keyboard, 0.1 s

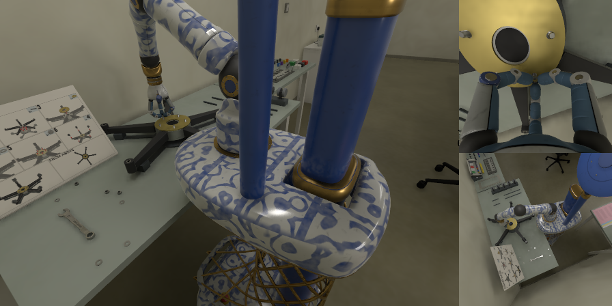R -317 431 942, 0 100 1, -98 0 18, 10, tips 0 -14 132, 11 6 132, -11 6 132. Base. Camera 1296, -2 56 83, 100 3 0

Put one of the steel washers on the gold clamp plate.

> f2 w1 x10
